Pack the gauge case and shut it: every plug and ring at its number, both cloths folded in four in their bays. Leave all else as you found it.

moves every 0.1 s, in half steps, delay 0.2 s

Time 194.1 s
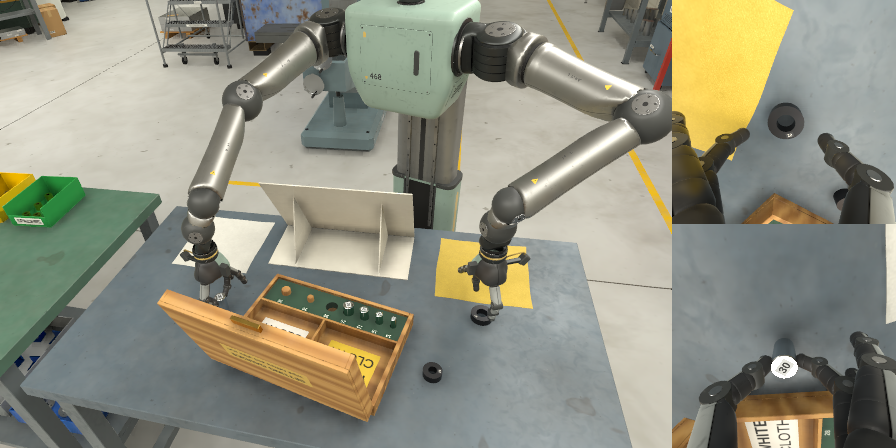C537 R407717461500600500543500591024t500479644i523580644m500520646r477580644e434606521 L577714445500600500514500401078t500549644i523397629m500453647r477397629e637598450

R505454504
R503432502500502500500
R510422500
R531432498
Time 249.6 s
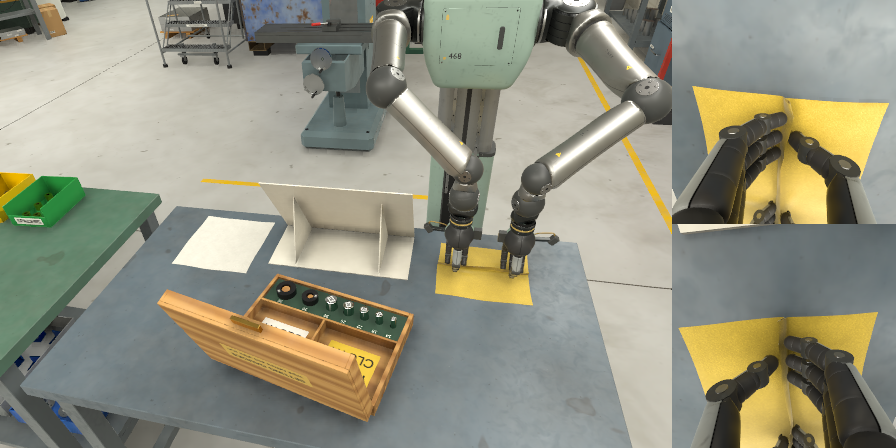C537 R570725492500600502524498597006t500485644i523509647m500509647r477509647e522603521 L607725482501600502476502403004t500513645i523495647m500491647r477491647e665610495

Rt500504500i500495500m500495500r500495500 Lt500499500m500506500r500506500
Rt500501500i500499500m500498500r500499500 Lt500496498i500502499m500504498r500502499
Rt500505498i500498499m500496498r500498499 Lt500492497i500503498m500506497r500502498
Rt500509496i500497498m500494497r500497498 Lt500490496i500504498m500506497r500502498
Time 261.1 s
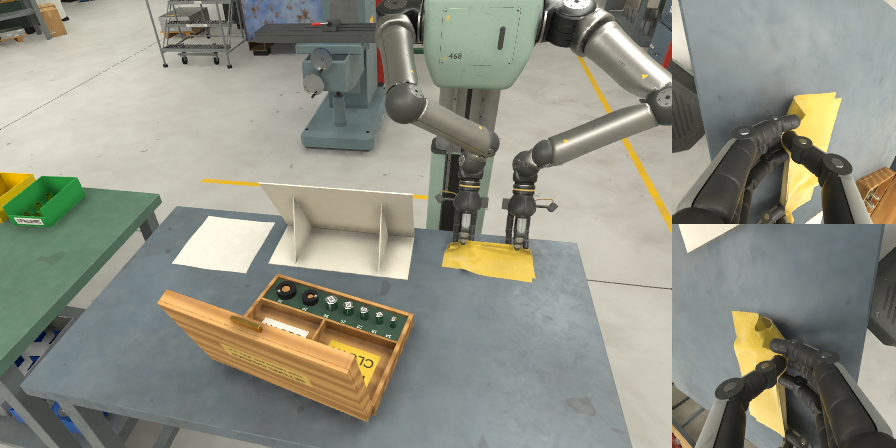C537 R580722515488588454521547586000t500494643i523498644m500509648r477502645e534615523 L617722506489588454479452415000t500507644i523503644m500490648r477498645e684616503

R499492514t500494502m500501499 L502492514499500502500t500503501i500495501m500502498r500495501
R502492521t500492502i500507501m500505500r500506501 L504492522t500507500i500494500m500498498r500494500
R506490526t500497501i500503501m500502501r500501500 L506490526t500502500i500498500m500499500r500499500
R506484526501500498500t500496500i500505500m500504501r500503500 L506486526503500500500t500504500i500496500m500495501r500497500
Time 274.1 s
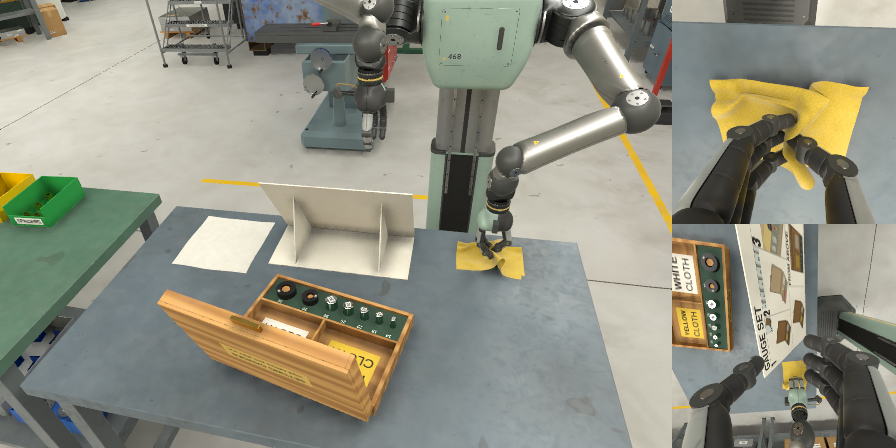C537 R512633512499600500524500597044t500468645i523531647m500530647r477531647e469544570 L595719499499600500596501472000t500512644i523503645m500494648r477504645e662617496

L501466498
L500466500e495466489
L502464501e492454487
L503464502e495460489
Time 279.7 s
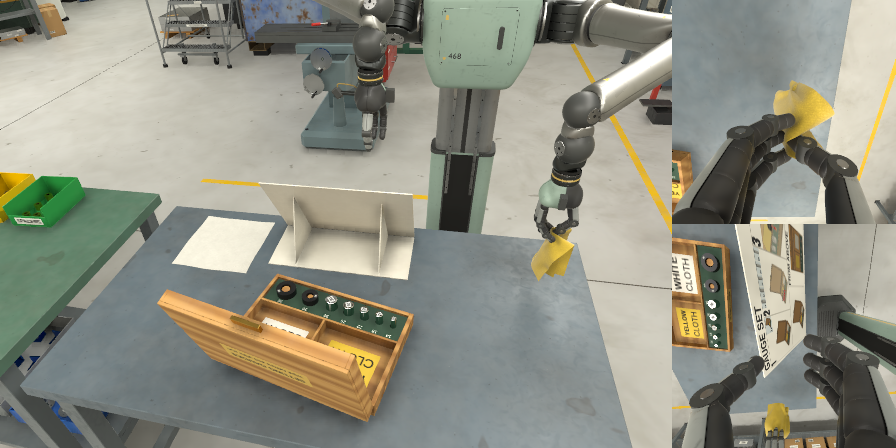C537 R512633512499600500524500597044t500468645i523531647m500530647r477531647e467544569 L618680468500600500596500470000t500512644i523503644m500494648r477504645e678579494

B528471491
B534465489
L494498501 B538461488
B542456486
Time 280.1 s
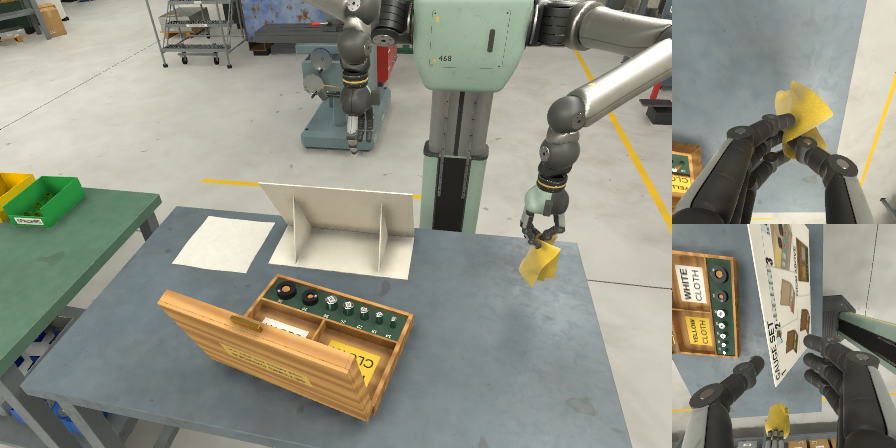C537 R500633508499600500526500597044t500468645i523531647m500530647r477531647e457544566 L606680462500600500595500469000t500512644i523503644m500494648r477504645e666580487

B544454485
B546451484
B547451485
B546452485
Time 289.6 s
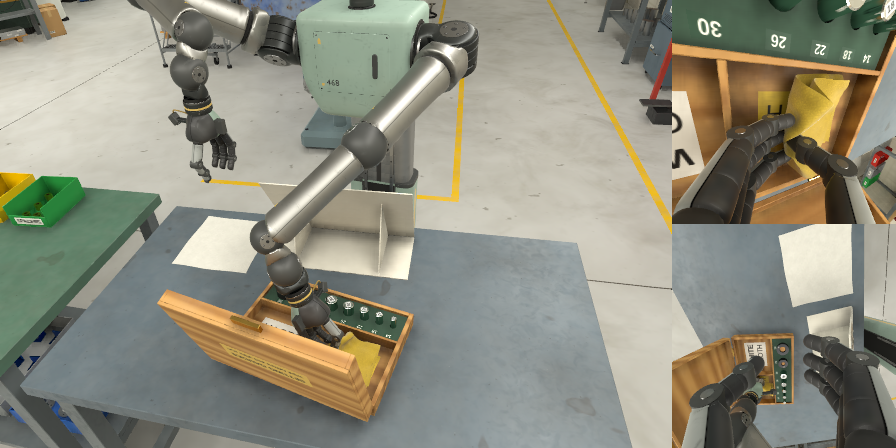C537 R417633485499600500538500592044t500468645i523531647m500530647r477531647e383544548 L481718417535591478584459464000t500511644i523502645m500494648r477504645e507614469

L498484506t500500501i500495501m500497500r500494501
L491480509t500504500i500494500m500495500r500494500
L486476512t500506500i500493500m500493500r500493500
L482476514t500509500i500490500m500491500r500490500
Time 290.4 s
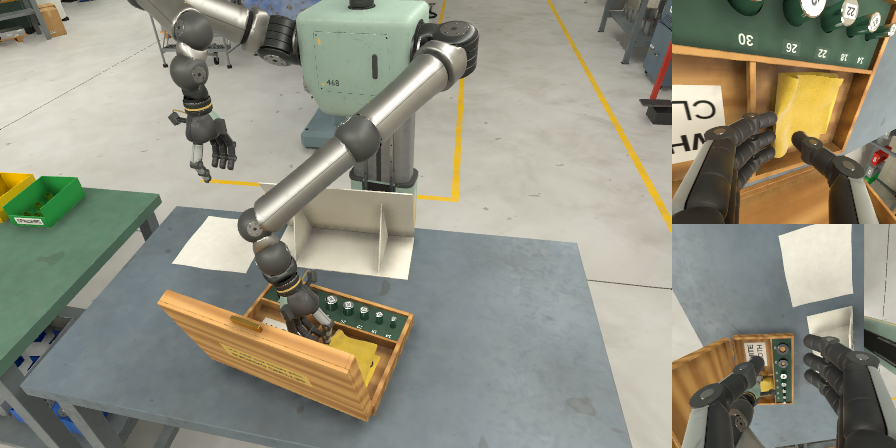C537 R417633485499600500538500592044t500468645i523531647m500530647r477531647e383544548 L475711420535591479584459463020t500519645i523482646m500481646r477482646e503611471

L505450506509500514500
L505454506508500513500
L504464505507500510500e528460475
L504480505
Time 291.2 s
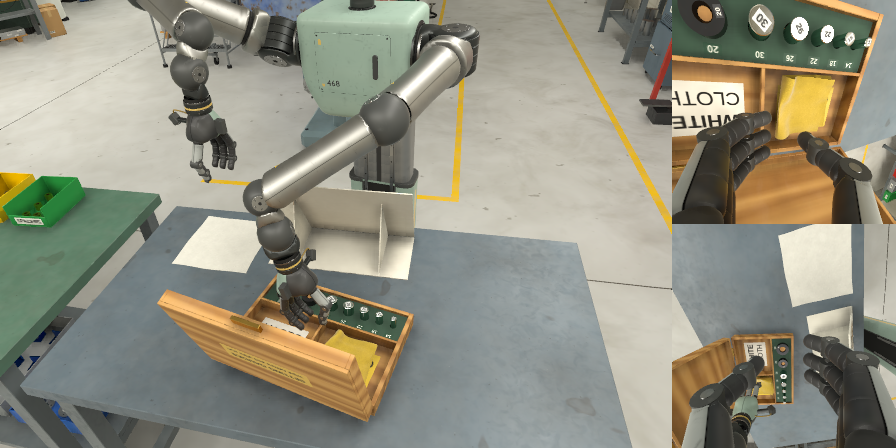C537 R417633485499600500538500592044t500468645i523531647m500530647r477531647e383544548 L473697422523596486588473460030t500525645i523477646m500477646r477477646e517594456

hold
hold
hold
L502500501
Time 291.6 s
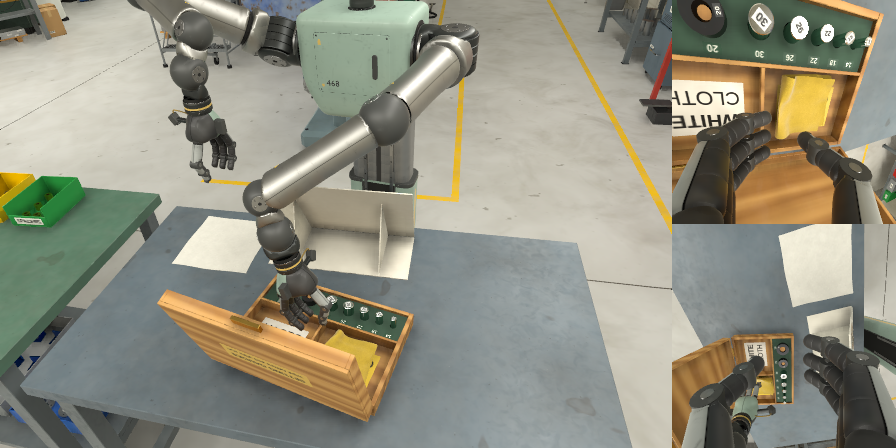C537 R417633485499600500538500592044t500468645i523531647m500530647r477531647e383544548 L473697422523596486588473460030t500525645i523477646m500477646r477477646e517594456

hold
hold
hold
L513506502500500503500t500497500i500503500m500502500r500502500
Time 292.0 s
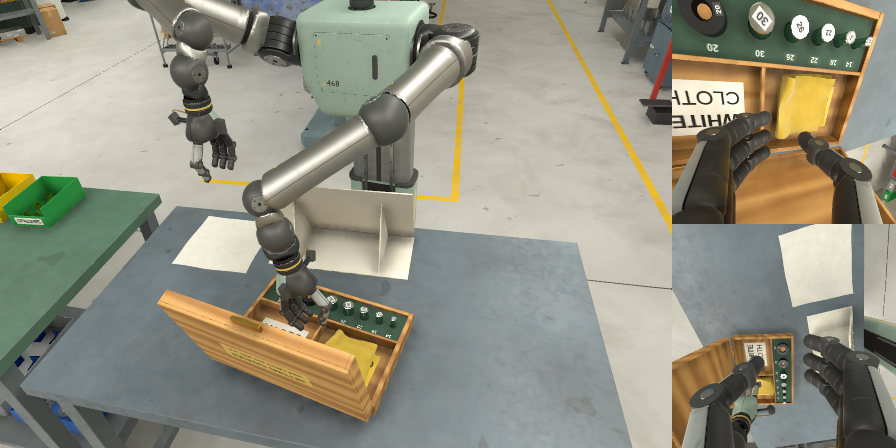C537 R417633485499600500538500592044t500468645i523531647m500530647r477531647e383544548 L473698422524596486588473460030t500525645i523477646m500477646r477477646e516595456

L525512503502500504500t500497499i500501500m500501500r500501500
L536520504505500506500t500499500
L540524506504500508500t500497500i500503500m500503500r500504500
L541526505504500508500t500494500i500507500m500507500r500507500
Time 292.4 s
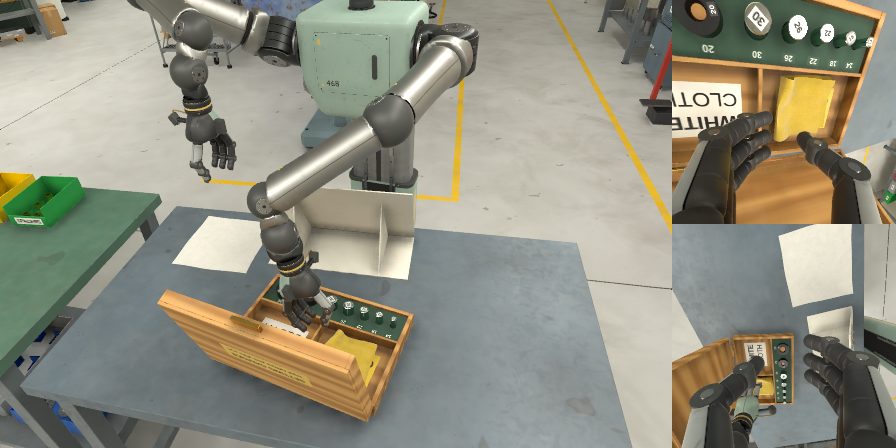C537 R417633485499600500538500592044t500468645i523531647m500530647r477531647e383544548 L475699422522597486588474460027t500523645i523479646m500478646r477478646e520595454

L538530505506500509500t500496500i500504500m500504500r500505500
L533532506506500509500t500496500i500505500m500504500r500505500
L528532505506500509500t500496500i500505500m500504500r500505500
L519526504504500508500m500504500
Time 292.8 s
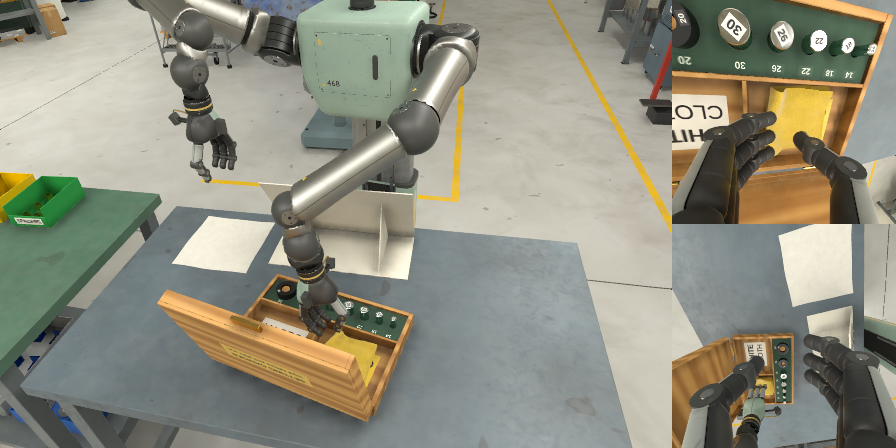C537 R418633485499600500538500593044t500468645i523531647m500530647r477531647e383544548 L483705422517598490589481459018t500519644i523483646m500483646r477484646e531597449

L513518502504500505500t500496500i500505500m500505500r500505500
L506506502t500496500i500505500m500505500r500505500
L503500502t500496500i500505500m500505500r500505500
Lt500496500i500505500m500505500r500505500
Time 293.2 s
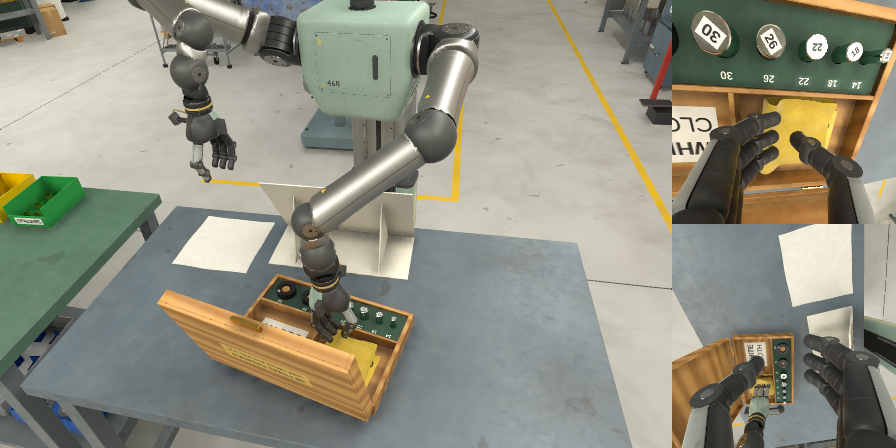C537 R417633485499600500538500592044t500468645i523531647m500530647r477531647e383544548 L487711423512599493590487459010t500515644i523488647m500487646r477489647e538600447

Lt500496500i500505500m500505500r500504500
Lt500496500m500504500r500503500
Lt500496500m500503500
L502498501t500496500
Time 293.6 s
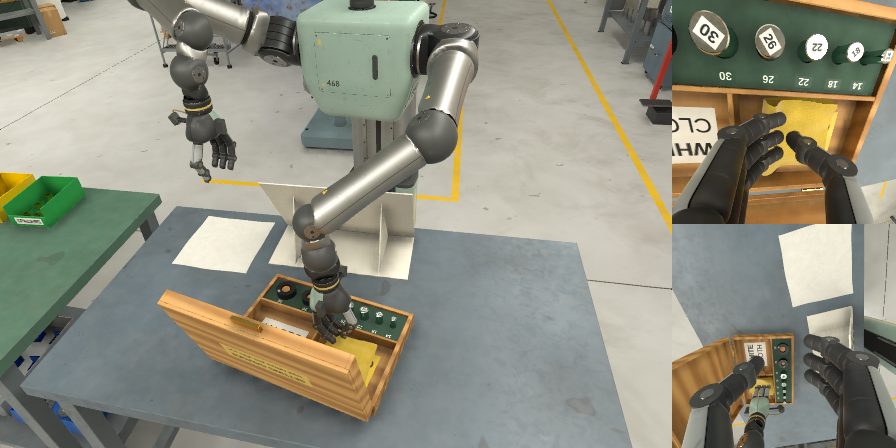C537 R417633485499600500538500592044t500468645i523531647m500530647r477531647e383544548 L487712423511599494590487459000t500511644i523494647m500493647r477494647e538600447

Lt500498499i500502499m500503499r500502499
Lt500495498i500503499m500505498r500503499
L502498501t500492496i500504498m500507497r500504498
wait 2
L503502502
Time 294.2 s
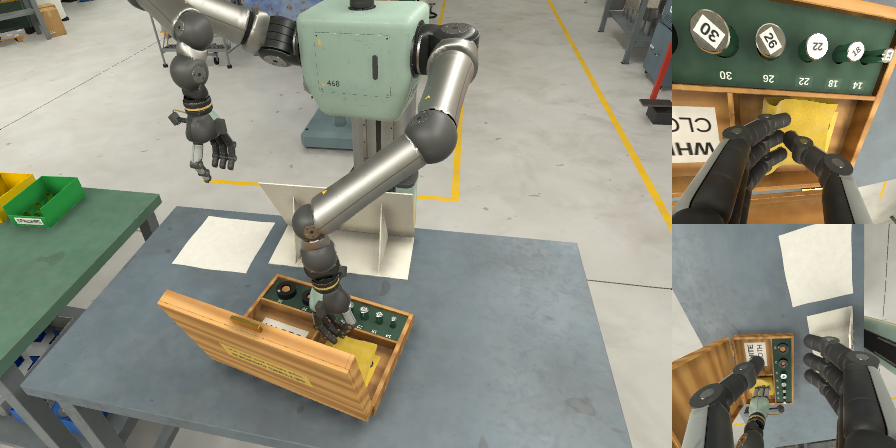C537 R417633485499600500538500592044t500468645i523531647m500530647r477531647e383544548 L487712423511599494590487459000t500507644i523499645m500494647r477499645e538600447

L503506502r500501500
L500510503
L499510504
L499510504
L502510501
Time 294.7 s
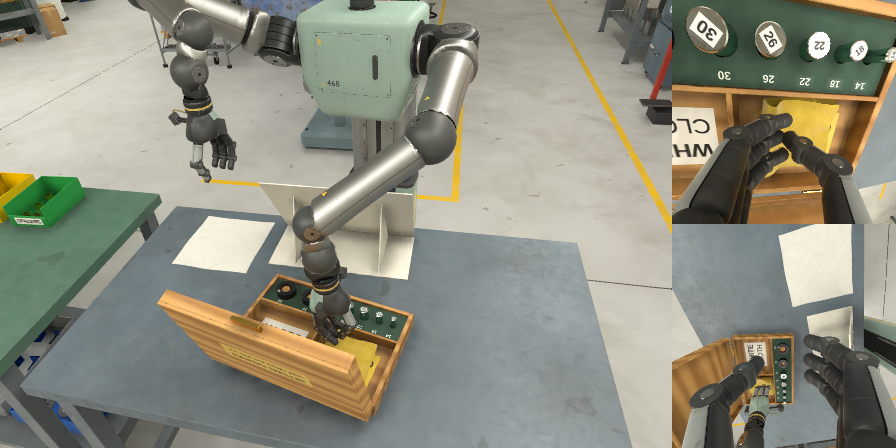C537 R417633485499600500538500592044t500468645i523531647m500530647r477531647e383544548 L487713423511599494590487459000t500507644i523500645m500494647r477500645e537601447

L502508501
L503508502
L503508502
L500508503
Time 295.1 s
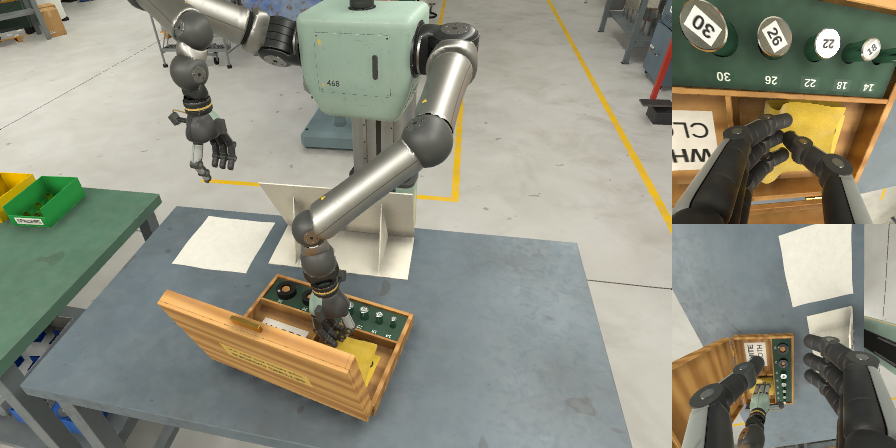C537 R417633485499600500538500592044t500468645i523531647m500530647r477531647e383544548 L486716423511599494590487459000t500507644i523500645m500494647r477500645e536603448

L499508502i500501500r500501500
L498510503
L499510504i500501500
L500508503
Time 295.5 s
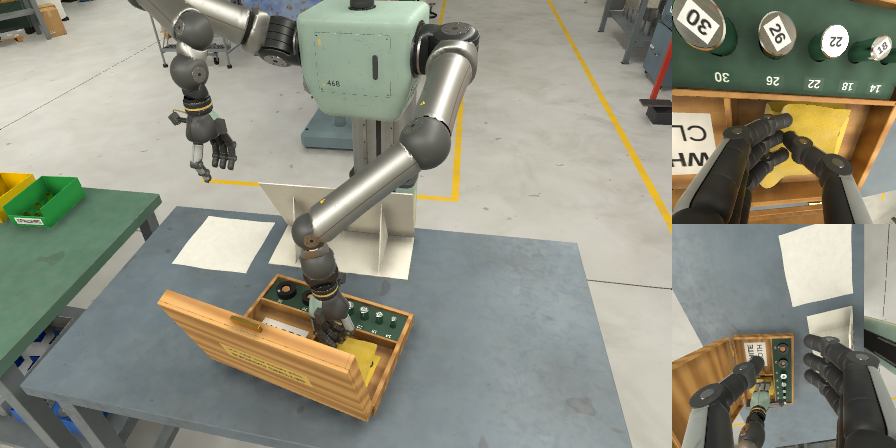C537 R417633485499600500538500592044t500468645i523531647m500530647r477531647e383544548 L486718423511599494590487459000t500507644i523500645m500494647r477501645e535605449

L500508503
L500508503
L502506504
hold
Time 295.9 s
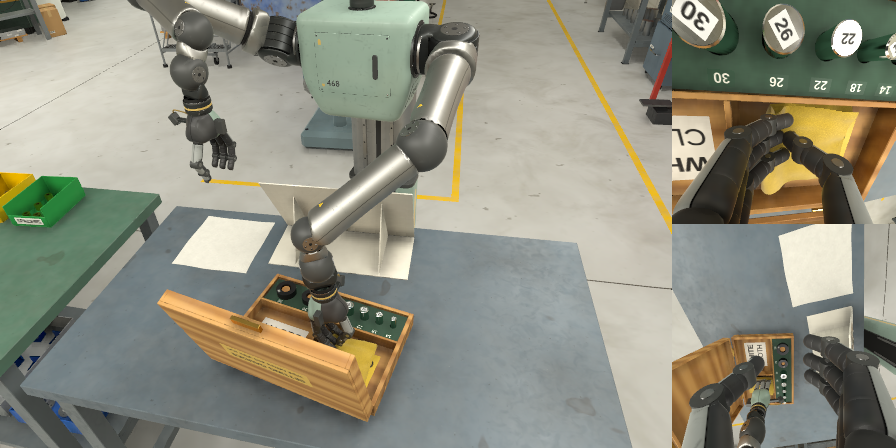C537 R417633485499600500538500592044t500468645i523531647m500530647r477531647e383544548 L485720424511599494590487459000t500507644i523501645m500494647r477501645e534606449

hold
hold
L502476501
R504498501500498500500 L503454502499502502500e507466490
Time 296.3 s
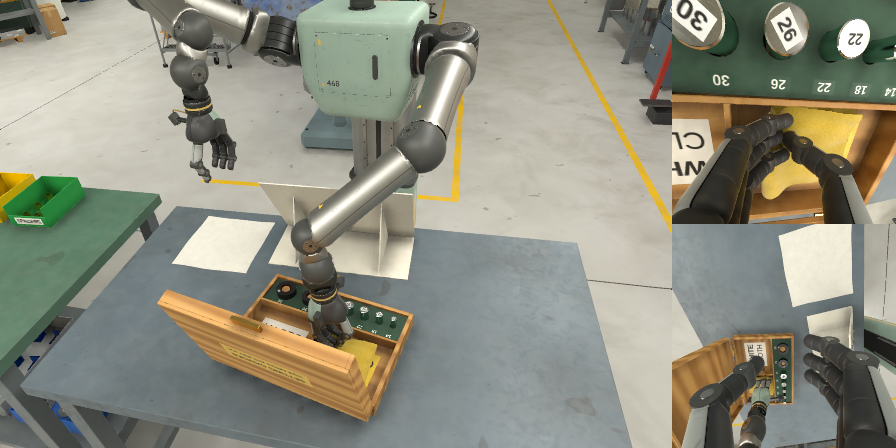C537 R417633485499600500538500592044t500468645i523531647m500530647r477531647e383544548 L485721424511599494590487459000t500507644i523501645m500494647r477501645e534607450

R511500491500490500500 L505442506500504503500t500497498i500497501m500504498r500497501
R520502482500482500500 L507438510502506504500t500499500i500495502m500502499r500494502
R525502476500474500500 L509442511504506505500t500505501i500489502m500496499r500489502
R528502471500470500500 L509446511505508506500t500502501i500494501m500499499r500494501
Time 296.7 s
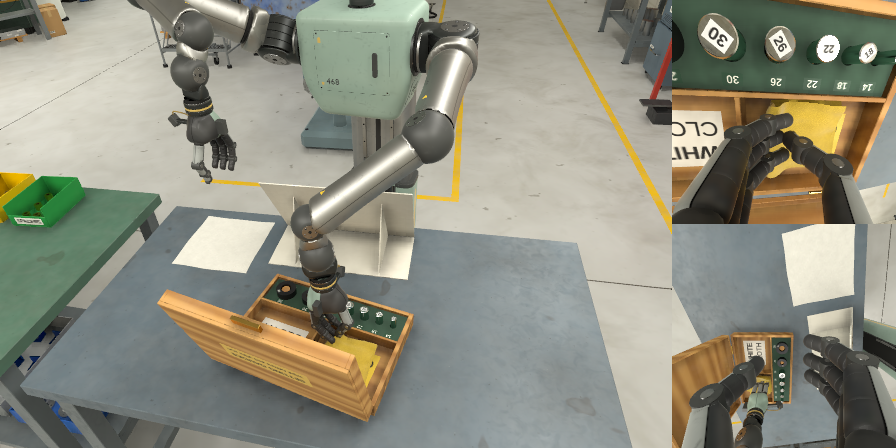C537 R419634483500600501531500595044t500468645i523531647m500530647r477531647e384543545 L485710425509599494589489456000t500507644i523499645m500493647r477499646e539598447

R529504469500470500500 L509448514505508506500t500505500i500493500m500497499r500493500
R528504468498470499500 L511448515505508506500t500502500i500498500m500499500r500498500
R529502467497468500500 L512448518505510504500t500505500i500495500m500496500r500495500
R527504465499468502500 L509446521505510504500t500502500i500498500m500498500r500498500
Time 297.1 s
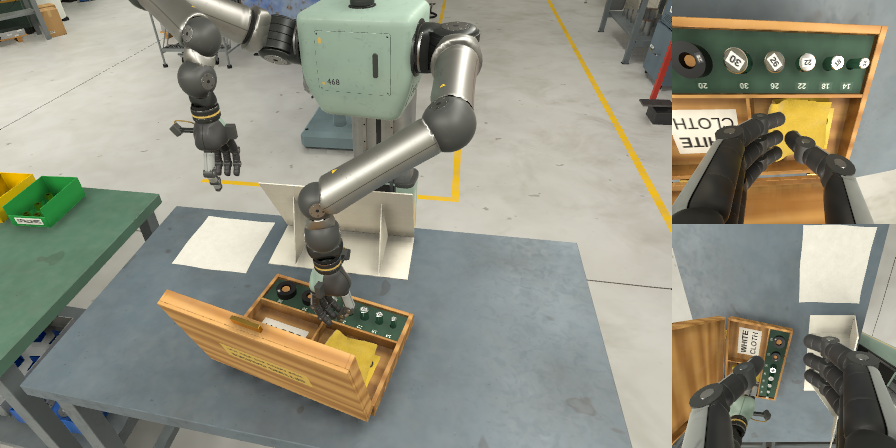C537 R424635477500600501512499599044t500468645i523531647m500530647r477531647e387542539 L487700427505600496587494452002t500511645i523491646m500491646r477491646e545593444

R529504467500468500500 L506446522505508506500t500505500i500495500m500495500r500495500e526464494
R532504466498468499500 L507444525505506506500t500507500i500493500m500493500r500493500
R533502465498466499500 L507436532503504502500t500510500i500490500m500490500r500490500
R533502465500466500500 L505432541t500511500i500489500m500489500r500489500e510454503
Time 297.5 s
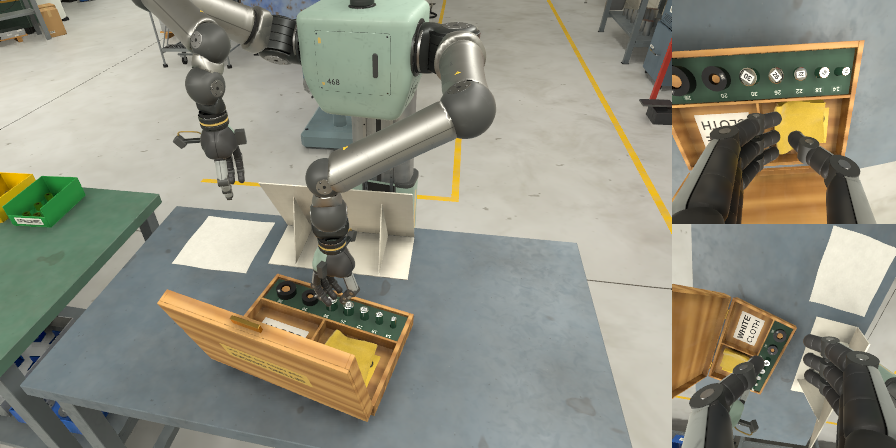C537 R431636468500600500484500599044t500468645i523531647m500530647r477531647e394541529 L488687432500600500584500445012t500516645i523486646m500486646r477486646e554584443

R531502463500466500500e542494462 L504432545t500512500i500488500m500488500r500488500e505442506
R531504463500466500500 L505430548t500511500i500490500m500490500r500490500e503434510
R534502460497466500500 L507428549500500500500r500493500e503432512
R534506460497466500500 L508432550e507446510
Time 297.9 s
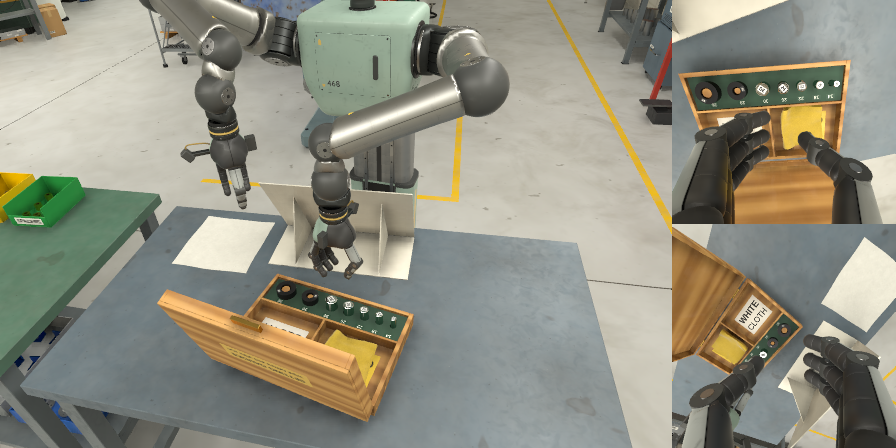C537 R436637460500600500462499593044t500468645i523531647m500530647r477531647e400541524 L489674440500600500583500445035t500527645i523474646m500474646r477474646e556575443

R534506460500466500500 L508430550e509448511
R535506461500466500500 L509434549e506440519
R537506463498466499500 L510434547e506442522
R535504461497466500500 L508432547e507452517
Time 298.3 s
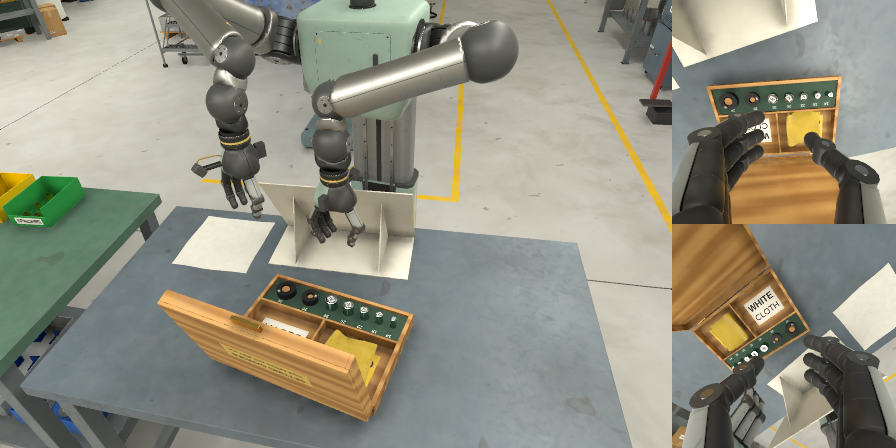C537 R445638450500600500437499578044t500468645i523531647m500530647r477531647e412540513 L491657452500600499583500445045t500533645i523469646m500469646r477469646e559558447

R533504465499470502500 L503438544e504448522
R529506469500474500500 L502446538e500448524
R522504476498480499500 L502460531e500468517
R513500482498486499500 L501472523e500482510
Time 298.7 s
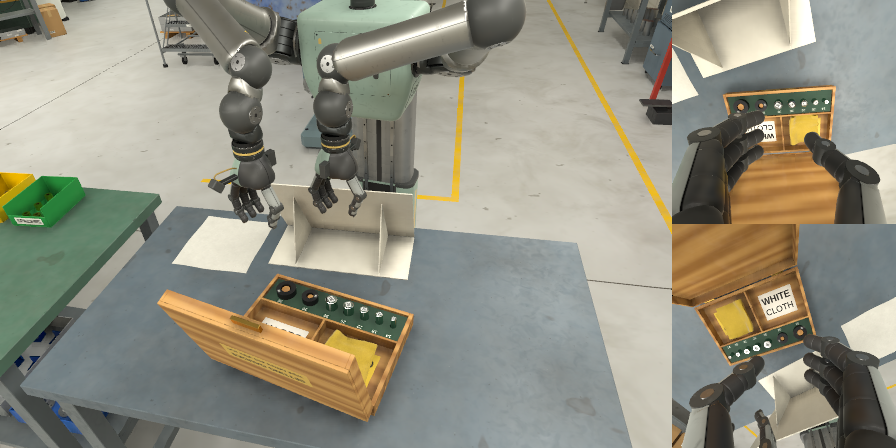C537 R452640442499600500421499561044t500468645i523531647m500530647r477531647e421541507 L492644461500600500583500445046t500533645i523469646m500469646r477469646e561546452

R506500492 L501486513e498494503
R502498501500498500500
hold
hold
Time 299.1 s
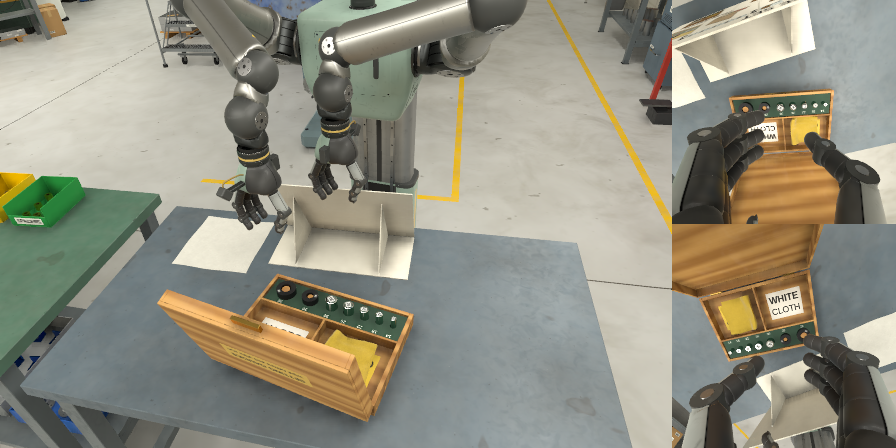C537 R454640439500600500417500556044t500468645i523531647m500530647r477531647e424542505 L492640463500600500583500445046t500533645i523469646m500469646r477469646e561543453

R500498503
hold
L498498503
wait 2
L499500504
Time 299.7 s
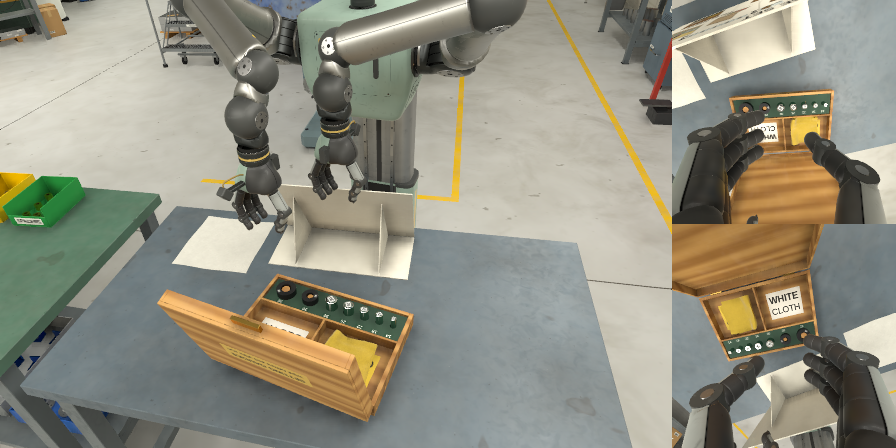C537 R454640439500600500417500556044t500468645i523531647m500530647r477531647e424542505 L492640463500600500583500445046t500533645i523469646m500469646r477469646e561544453

hold
hold
L500498503 B498498501
B493492503
B486484506
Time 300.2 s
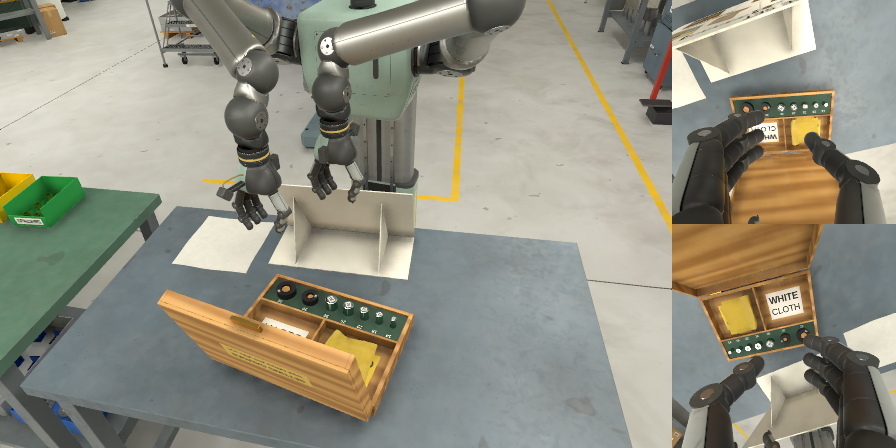C537 R454640439500600500417500556044t500468645i523531647m500530647r477531647e424542506 L492641464500600500583500445046t500533645i523469646m500469646r477469646e560544454

B479475510
B472467513
B466461515
B462456517
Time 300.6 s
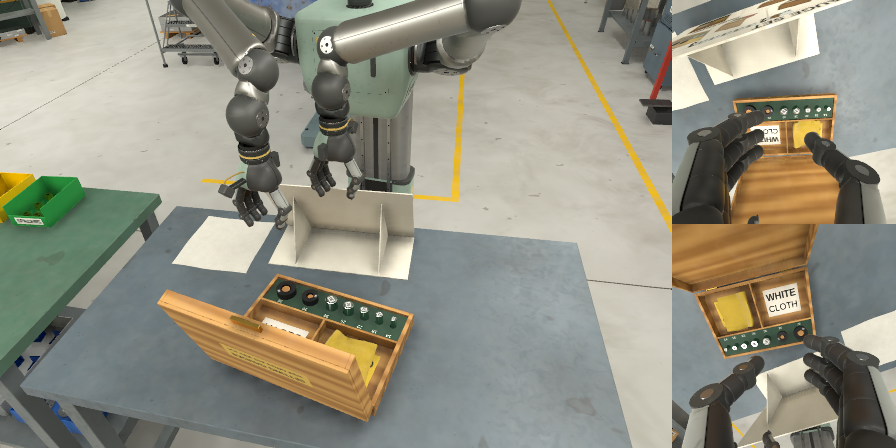C537 R453640444500600500416499554044t500468645i523531647m500530647r477531647e421541511 L490641469500600500584500446046t500533645i523469646m500469646r477469646e559543461

B459452518
B457450520
B457450520
B458450519
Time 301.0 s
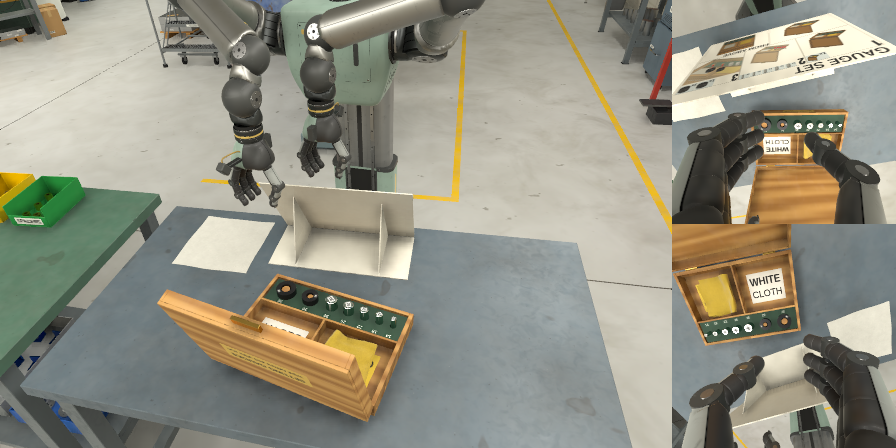C537 R447640464500600500413500550044t500468645i523531647m500530647r477531647e413541528 L483640492500600500587500450046t500533645i523469646m500469646r477469646e552543485

B460452518
B463457517
B467462515
B474469512
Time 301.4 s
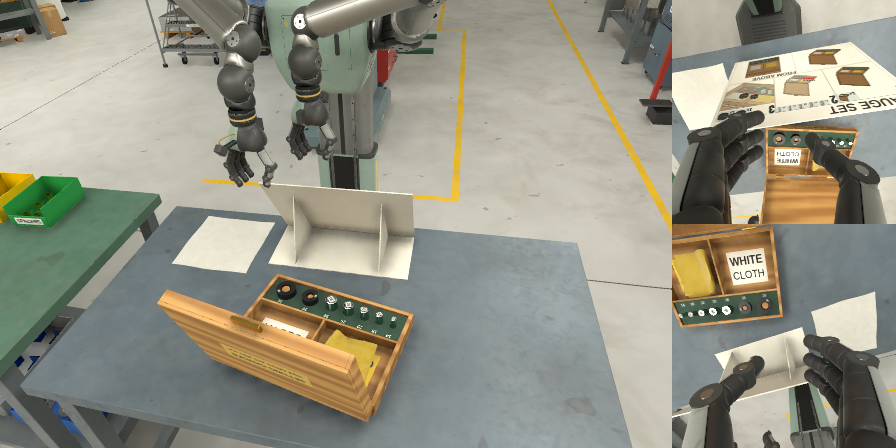C537 R439640488500600500410500544044t500468645i523531647m500530647r477531647e400542551 L473640517500600500590500456046t500533645i523469646m500469646r477469646e542544518

B480477509
B487486506
B494493503
B499494502
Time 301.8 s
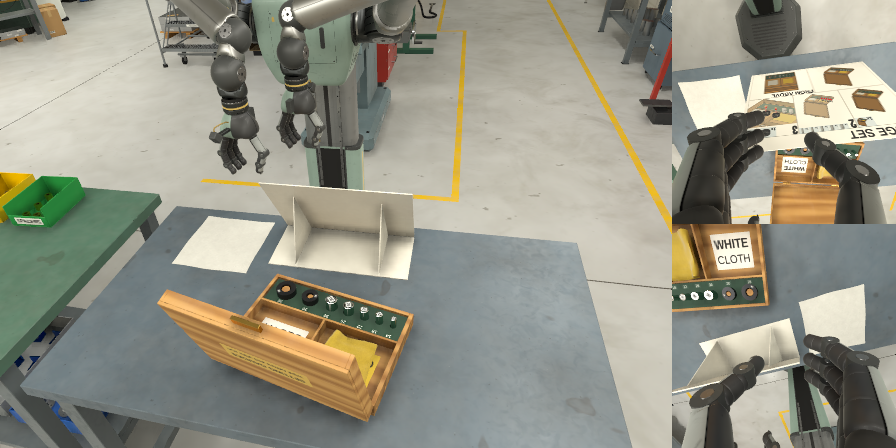C537 R434640499500600499409500541044t500468645i523531647m500530647r477531647e395542559 L467640530500600500591500459046t500533645i523469646m500469646r477469646e537544530

B499487504
B497475508
B495464511
B494455513
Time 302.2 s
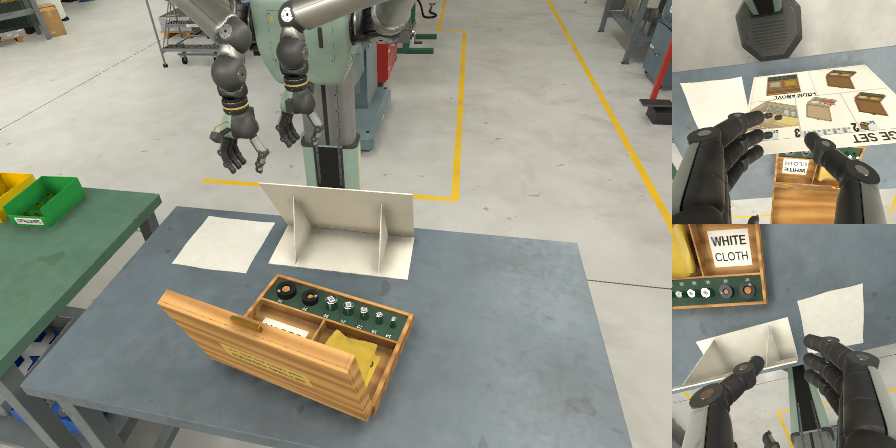C537 R433641500499600500408499540044t500468645i523531647m500530647r477531647e390542561 L466641531499600500592501460046t500533645i523469646m500469646r477469646e533544535

B493447516
B493441518
B493438519
B493436520
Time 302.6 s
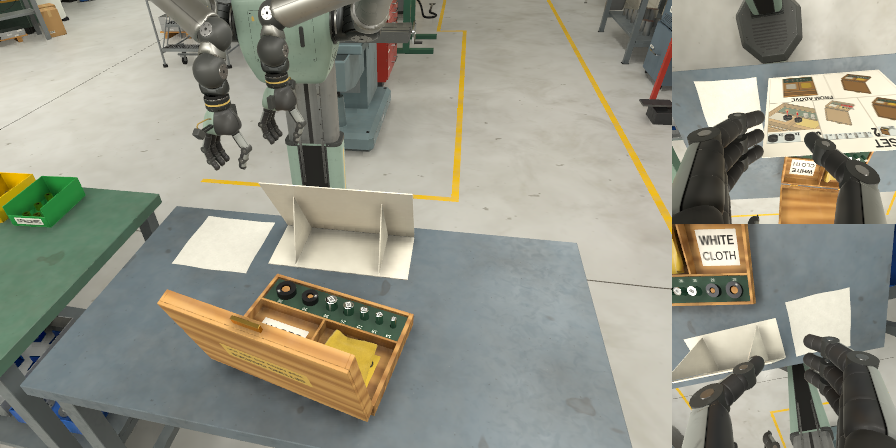C537 R420640506500600500407500537044t500468645i523531647m500530647r477531647e376541564 L452640538500600500593500463046t500533645i523469646m500469646r477469646e521543542

B493436521
B493438520
B493441518
B494447515
